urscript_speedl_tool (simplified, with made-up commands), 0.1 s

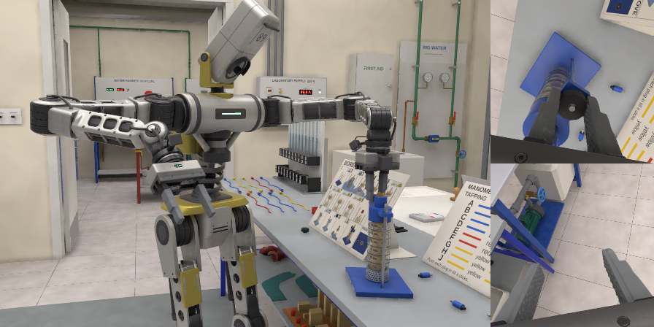R -102 219 863, 47 69 -55, -77 0 -64, 65. L 359 244 1170, 0 100 0, 95 0 32, 27. Base. Camera 476, 0 13 99, 100 -1 0

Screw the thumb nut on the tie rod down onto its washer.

right: speedl(in_tool([0.000, 0.000, 0.000, 0.00, 0.00, 0.00]), a=5)
right: rq_move(104)
left: speedl(in_tool([0.000, 0.000, 0.000, -0.01, 0.00, 2.02]), a=5)
left: rq_move(225)
set_base([0.000, 0.000, 0.00])
